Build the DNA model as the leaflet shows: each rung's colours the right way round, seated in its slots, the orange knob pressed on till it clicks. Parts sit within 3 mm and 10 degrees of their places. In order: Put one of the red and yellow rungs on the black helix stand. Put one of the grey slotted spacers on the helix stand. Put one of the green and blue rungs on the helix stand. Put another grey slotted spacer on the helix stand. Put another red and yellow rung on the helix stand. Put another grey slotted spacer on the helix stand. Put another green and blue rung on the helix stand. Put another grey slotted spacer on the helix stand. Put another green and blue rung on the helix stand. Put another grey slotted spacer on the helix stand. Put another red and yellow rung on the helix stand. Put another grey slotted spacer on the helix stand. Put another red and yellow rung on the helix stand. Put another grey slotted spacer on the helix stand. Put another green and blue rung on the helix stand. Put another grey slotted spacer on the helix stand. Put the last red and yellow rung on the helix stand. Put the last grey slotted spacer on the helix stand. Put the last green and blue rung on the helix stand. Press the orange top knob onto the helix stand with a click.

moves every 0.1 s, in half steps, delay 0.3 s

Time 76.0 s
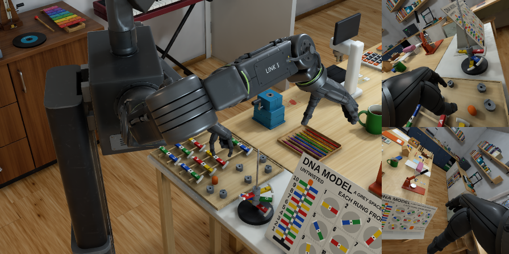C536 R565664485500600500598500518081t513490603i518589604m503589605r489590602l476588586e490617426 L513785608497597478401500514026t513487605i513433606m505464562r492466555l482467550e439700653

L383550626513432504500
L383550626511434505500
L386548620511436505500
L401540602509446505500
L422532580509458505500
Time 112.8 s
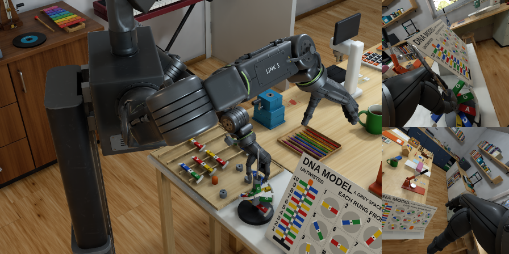C536 R565664485500600500598500518081t513490603i518589604m503589605r489590602l476588586e489617426 L540778567490595471407501536023t513486605i513438606m506463555r492465548l482466544e470717637

L478464581497472500500r500499503l501500501
L443484606497458500500r500500502l501500501
L413504621497448500500l500500501
L394526623499442501500l500500501e367462545
L390546619499440501500l500500502e368466529
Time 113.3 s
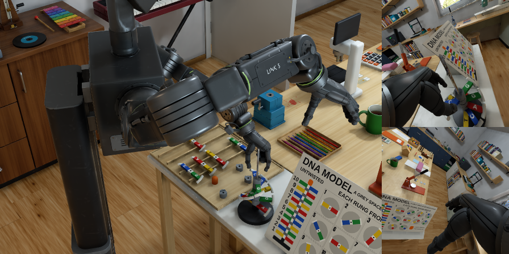C536 R566665485500600500598500518081t513490603i518589604m503589605r489590602l476588586e489617426 L540771575492595470404501527027t513488605i513434606m505464562r492466554l482467547e467713642

L391566615500440500500e373478509
L393580610500440500500
L394588609500440500500
L394592606500438500500
L394592606500438500500
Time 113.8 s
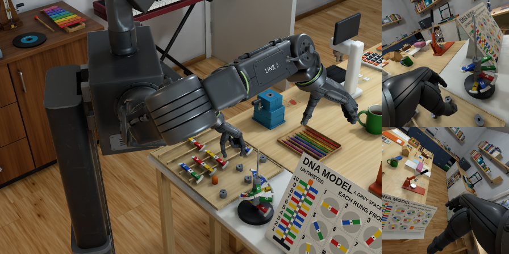C536 R565664485500600500598500518081t513490603i518589604m503589605r489590602l476588586e490617426 L521778599505594467401500487027t513488605i513434606m505464562r492466555l482467550e442706650

L397588603500440500500
L408576589500448500500
L425560570501460501500
L450538544501474501500
L472520523
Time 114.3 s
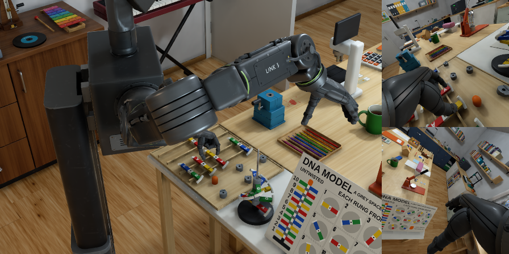C536 R565664485500600500598500518081t513490603i518589604m503589605r489590602l476588586e490617426 L502795620518594470414500449027t513488605i513434606m505464562r492466555l482467550e419709642

hold
hold
hold
hold
L499516499t500495500i500505500
